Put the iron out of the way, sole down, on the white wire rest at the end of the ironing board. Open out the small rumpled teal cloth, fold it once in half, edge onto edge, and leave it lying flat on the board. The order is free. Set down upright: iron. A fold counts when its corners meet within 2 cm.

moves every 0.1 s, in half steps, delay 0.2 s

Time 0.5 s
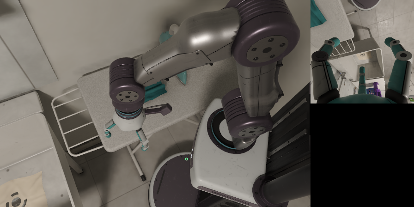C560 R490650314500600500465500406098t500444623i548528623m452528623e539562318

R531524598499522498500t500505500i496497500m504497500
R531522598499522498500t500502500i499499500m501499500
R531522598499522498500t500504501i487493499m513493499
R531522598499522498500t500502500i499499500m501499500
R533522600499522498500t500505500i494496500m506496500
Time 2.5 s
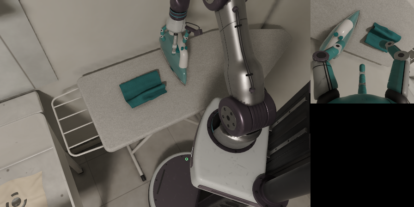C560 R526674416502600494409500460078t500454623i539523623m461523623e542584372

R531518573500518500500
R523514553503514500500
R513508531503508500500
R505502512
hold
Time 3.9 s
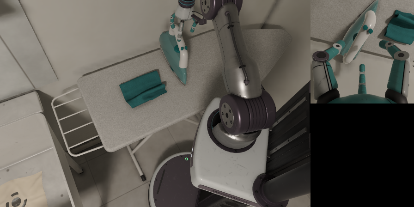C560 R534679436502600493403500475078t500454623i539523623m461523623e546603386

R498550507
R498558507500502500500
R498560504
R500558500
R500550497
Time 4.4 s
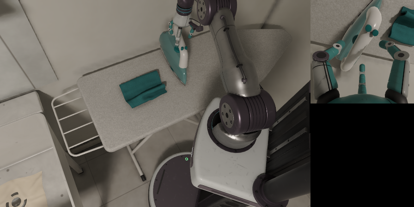C560 R534690437502600493403500476078t500454623i539523623m461523623e546611389

R499540496
R499522496
hold
R502500499
hold
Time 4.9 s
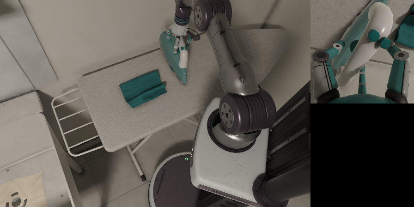C560 R534701437502600493403500476078t500454623i539523623m461523623e545618390

Rt500506500i496497500m504497500
hold
hold
Rt500505500i496497500m504497500
Rt500505500i496497500m504497500
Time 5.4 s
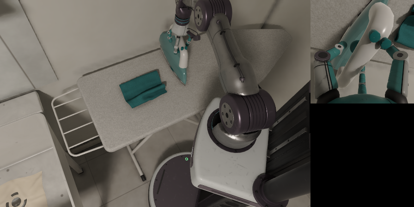C560 R534701437502600493403500476070t500459623i536521623m464521623e545618391

Rt500505500i496498500m504498500
Rt500505500i496498500m504498500
Rt500505500i496498500m504498500
Rt500505500i496497500m504497500
Rt500505500i496497500m504497500
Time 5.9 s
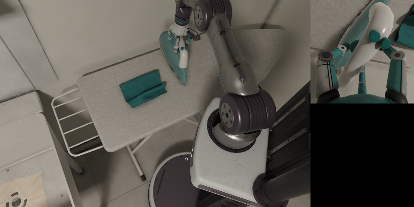C560 R534701437502600493403500476057t500466623i531518623m469518623e545618391

Rt500505500i496497500m504497500
Rt500505500i496497500m504497500
Rt500505500i496497500m504497500
Rt500505500i496497500m504497500
Rt500505500i496497500m504497500
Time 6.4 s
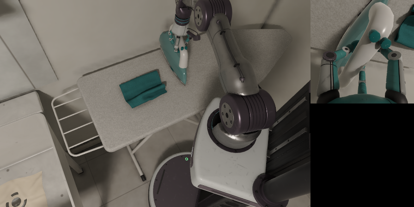C560 R534701437502600493403500476043t500473623i525515623m475515623e545618391

Rt500505500i496497500m504497500
Rt500505500i496497500m504497500
Rt500505500i496497500m504497500
Rt500501500i496497500m504497500
Rt500499500i496497500m504497500
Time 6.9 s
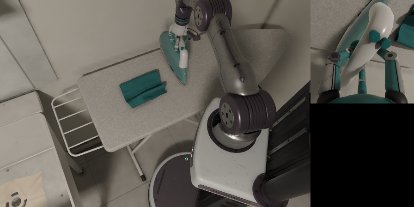C560 R534701437502600493403500476029t500480623i519511623m481511623e545618391

Ri495497500m505497500
Ri495497500m505497500
Ri495497500m505497500
Ri495497500m505497500
Ri495497500m505497500
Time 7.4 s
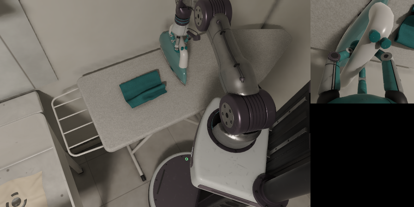C560 R534701437502600493403500476020t500480623i513508623m487508623e545618391

Ri495497500m505497500
Ri495497500m505497500
Ri495497500m505497500
Rt500502500i497498499m502499499
Rt500512495i486492489m513492490
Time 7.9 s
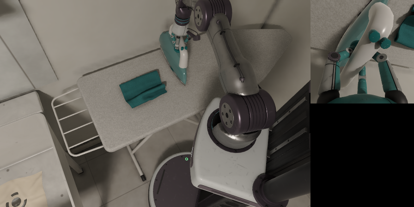C560 R534701437502600493403500476011t500480623i507504624m494504624e545618391

Rt500522488i475486477m523487478
Rt500527483i470483468m528484469
Rt500522486i471483470m526485472
R497494497t500519489i470483470m526485474
R497480497
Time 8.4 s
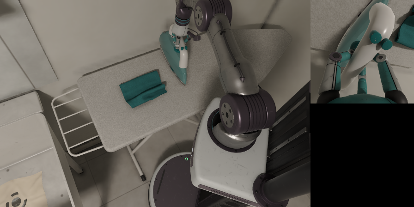C560 R534701437502600493403500476000t500487620i505503622m498501620e545618391

R497464497
R499446498m526486473
R500426497
R502432496
R502448496i470484469m526486473
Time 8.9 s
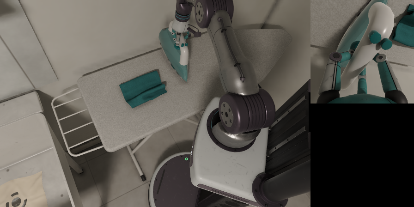C560 R534695437502600493403500476000t500487620i505503622m498501620e546615390

R500470497i470484469m527486473
Ri470484469m527486473
Ri470484469m527487473
Ri470484469m527487473
R499492496500502500500i470484469m527487473
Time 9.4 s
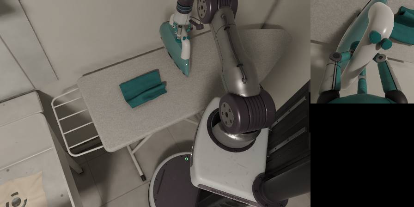C560 R534687437502600493403500476000t500487620i505503622m498501620e546609388

R491490489502508499500i470484469m527487473
R482490481502516499500i469484469m527487473
R470490470504526499500t500518490i469484469m527487473
R460490463504532499500i469484469m527487473
R455490461503536497500i469485469m527488473
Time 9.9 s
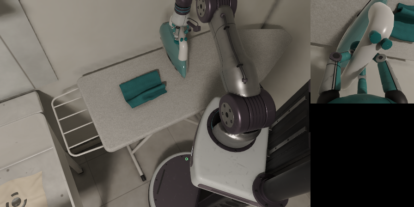C560 R531687435502600493401501484000t500487620i505503622m498501620e545607387

R455492461503538497500i469485468m527488473
R455492461504538499500i469485468m528488473
R457490460504536499500i469485468m528488473
R457490460502536499500i469485468m528488473
R458490462502538499500i469485468m528488473
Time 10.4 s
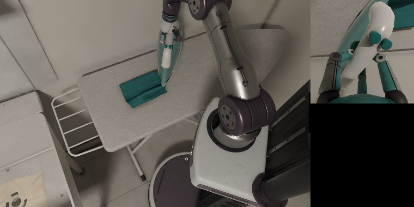C560 R519687426501600496402502517000t500487620i505503622m498501620e538600382

R455490461503538500500i469485468m528488473
R455490461503538500500i469485468m528488473
R455490461503536500500i469485468m528488473
R458490462503536500500i468485468m528488473
R458490462503538500500i468485467m528489473
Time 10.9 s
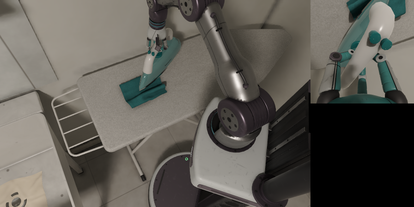C560 R507687416501600498413502550000t500487620i505503622m498501620e531596377

R457490460503538500500i468485467m528489473
R455490461501538502500t500518490i468485467m528489472
R455490461501536502500i468485467m528489473
R457490463501536502500i468485466m529489472
R458490462501538502500i468485466m529489472
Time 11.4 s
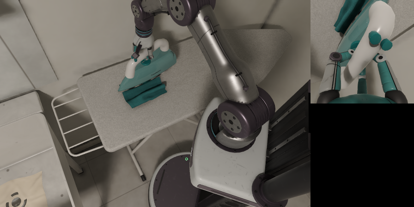C560 R495686407500600500435500576000t500487620i505503622m498501620e524594371

R458490462501538502500i468485466m529489472
R457490463503536503500t500517491i468485466m529489472
R457490463503536503500i468485466m529489472
R457490463500538503500i468485466m529489472
R457490463500538503500i468485466m529489472
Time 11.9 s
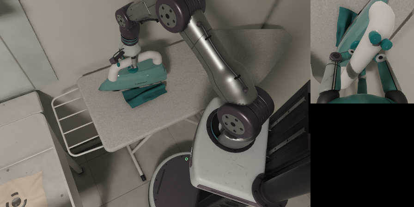C560 R483686397498600502464497593000t500487620i505503622m498501620e518593365

R457490463500538503500i468485466m529489472
R458490462500536503500i467485465m529489472
R458492462500536503500i467485465m529489472
R457492463500538503500i467485465m529489472
R458490465500538503500i467485465m529489472
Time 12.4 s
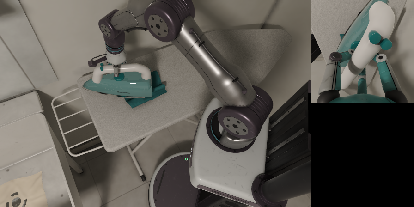C560 R471686388496600503497497600000t500487621i505503622m498501620e512594359

R458490465498536504500i467485465m529489472
R457490463498536504500i467485465m529489472
R457490463498538504500t500516491i467485464m529489471
R457490463498538504500i467485464m529489472
R457490463498538504500i467485464m529490472
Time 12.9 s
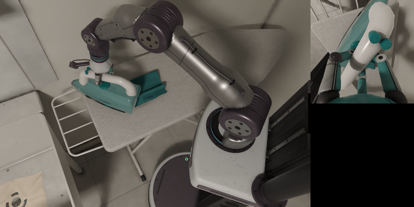C560 R459686378494600503531499595000t500487621i505503622m498501620e506597353

R458490462498536504500i467485464m529490472
R460490463498536504500t500516492i467485464m529490472
R458492465497536505500i467485464m529490472
R458490465497538505500i467485464m530490472
R457490463497538505500i467485463m530490471
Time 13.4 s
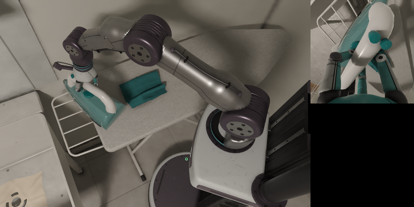C560 R447686369492600503561502579001t500487621i504503621m498501620e500602347

R457492463497538505500i467485463m530490471
R458498465497536505500i467485463m530490471
R463516468497530505500i466485463m530490471
R471532474498524504500i466485463m530490471
R484536487498516504500i466485463m530490471
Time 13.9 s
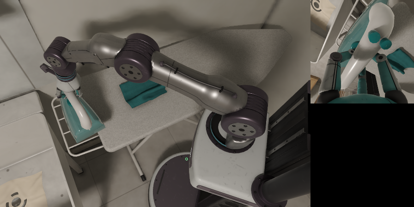C560 R435687359490599503584507555001t500487621i504503621m498501620e495611342

R496528495i466485463m530490472
R502512499i466485463m530490472
R504498499500500500500i466485463m530490472
Ri466485462m530490471
Ri466485462m530490471
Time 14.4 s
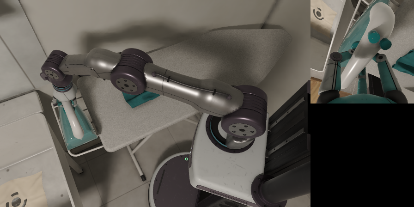C560 R431696357489599503588509546001t500486621i504503621m498501620e492621340

R504492499i466485462m530490471
R504502499500500503500i466485462m530490471
R504510499t500516491i466485462m530490471
R504516499t500515492i466485462m530490471
R504514499i466485462m530490471
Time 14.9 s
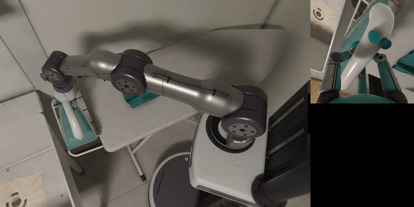C560 R431697357488599503588509546001t500486621i504503621m498501620e492622340

R504506499i466485462m530491471
Ri466485462m530491472
Ri466485462m530491472
Ri466485462m530491472
Ri466485461m530491471
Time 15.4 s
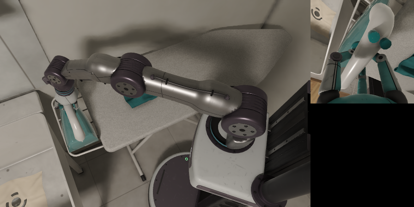C560 R431701357488599503588509546001t500486621i504503621m498501620e491625340

Ri466485461m530491471
R506490501i466485461m530491471
R508488501i466485461m530491471
Ri466485461m530491471
Ri466485461m530491471
Ri465485461m530491471
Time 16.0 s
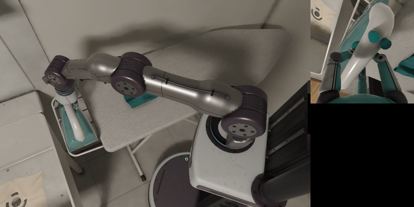C560 R431701357488599503588509546001t500486621i504503621m498501620e491624340

Ri465485461m530491471
R504492499i465485460m530491471
R504496499i465485460m531491471
R504502499i465485460m531491471
R504504499i465485460m531491471
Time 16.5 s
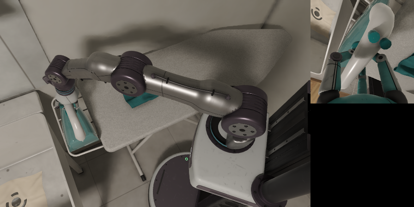C560 R432701357488599503588509546001t500486621i504503621m498501620e491624340

R504502499t501514492i465485460m531491471
R504500499i465485460m531491471
R504500499i465485460m531491471
R503502500i465485460m531491471
R503502500t501514493i465485460m531492471
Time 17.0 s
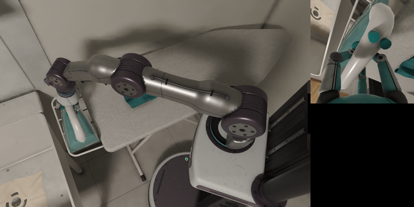C560 R432704357488599503588509546001t500486621i504503621m498501620e491626340

R504502499i465485460m531492471
R504504499i465485460m531492471
R504508499i465485459m531492471
R506492501i465485459m531492471
Ri465485459m531492471
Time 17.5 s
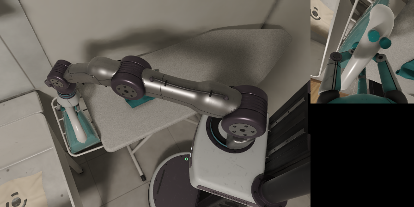C560 R432706357488599503588509546000t500487621i504502621m498501620e491629340

R504490502i464485459m531492471
Ri464485459m531492471
Rt501512494i464485458m532492470
Ri464485458m532492470
Ri465485460m531491471
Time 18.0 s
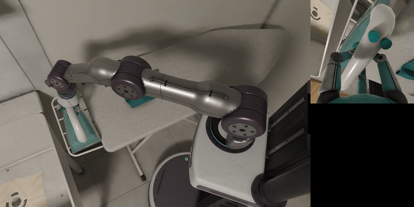C560 R432706357488599503588509546000t500487621i504502621m498501620e491628340

R504498499t500506498i480491485m516494489
R504500499500500500500t500499500i499500500m500500501
R504500499t500498500i502501500m498501500
Rt500496500i503502500m497502500
Rt500488500i514508499m484509500
Rt500472501i528516499m469518500
Rt500467501i537522498m464521501
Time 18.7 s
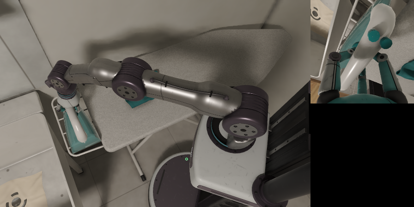C560 R432706357488599503588509546006t500484621i507504622m496502621e491630340

Rt500479501i525514500m475515501
Rt500493500i512507500
Ri502501501
hold
hold
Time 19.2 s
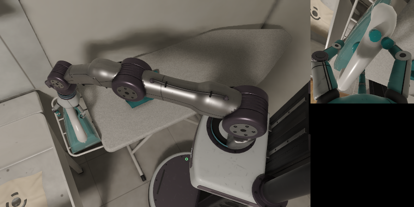C560 R432706356488599503588509546080t500452623i541524622m461523623e491630340

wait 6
R503500503
hold
hold
R504494502t500502500i499499500m502499500
R506480501t500513500i489494500m511494500
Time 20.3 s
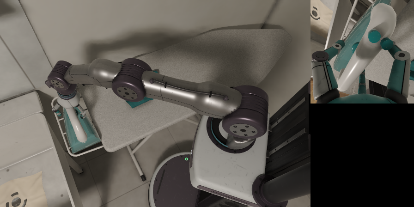C560 R432707357488599503588509546080t500453623i540523623m460523623e491631340

R508460501
R512438498t500512500i490494500m511494500
R517422499500498500500t500510500i490494500m510494500
R525420505502490499500t500507499i491495498m509495498
R535430515502482496500t500503500i497498500m503498500
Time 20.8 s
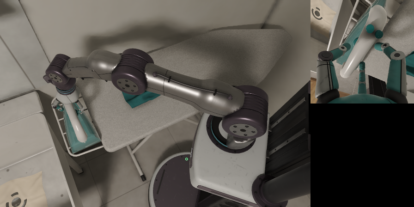C560 R433697356488599504588509546055t500467623i530517623m470517623e492622340

R544458526502474496500t500505499i494496499m506497499
R548484533503468495500t500514496i484491494m516491494
R549496538503464495500t500503499i495497499m504498499
R550498539503464495500t500497502i503502502m497502502
R550498536503464495500
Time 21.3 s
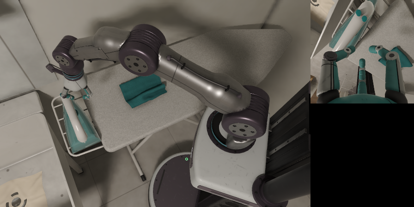C560 R442685362490599504577505564025t500480621i516509620m484509620e497604342

R550500536502464496500
R550500536502464496500
R549500538502464496500
R549504538502464496500
R549508538502464496500
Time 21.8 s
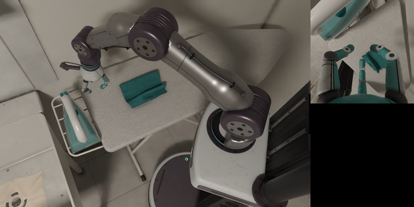C560 R455685371493600504552501586039t500474624i523513623m478513623e503598348

R549512538501464494500
R550516536501464494500
R550524536500464497500
R550528536500464497500
R549532538500464497500
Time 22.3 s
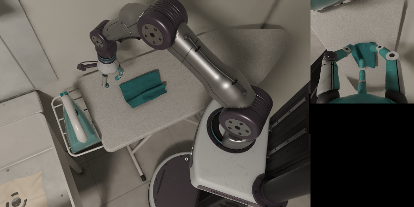C560 R467689381496600503521498598039t500474624i523513623m477513623e508595354

R548536536499464496500
R549540535499464496500
R548540536500464497500
R548540536499464498500
R548540536499464498500
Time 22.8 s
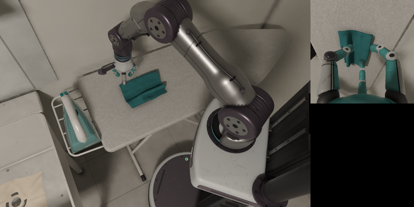C560 R479699390498600502488498599039t500474624i523513623m477513623e511599362

R548538536499464498500
R548538536499464498500
R540532530499470498500
R531524522499478498500
R517512512500488500500
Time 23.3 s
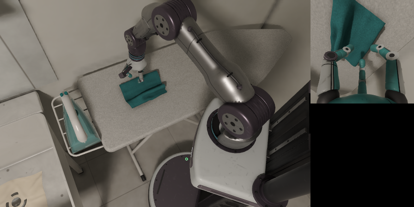C560 R491709400500600500457500590039t500474624i523513623m477513623e516606371

hold
hold
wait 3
R500500497
hold
hold
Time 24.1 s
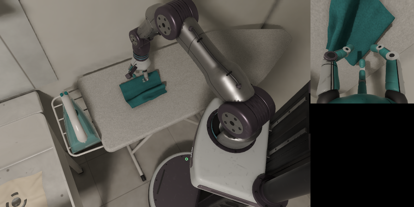C560 R494711402500600500450500587039t500474624i523513623m477513623e518609374

hold
R500512500
R500528500
R500542500
R502548499
R500544500
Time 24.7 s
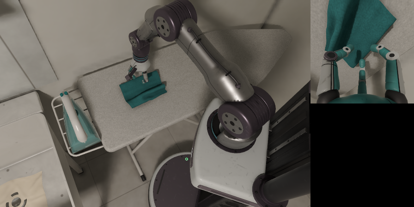C560 R494714402500600500450500587039t500474624i523513623m477513623e517611375

R503534500
R503518500
hold
hold
Rm499501500
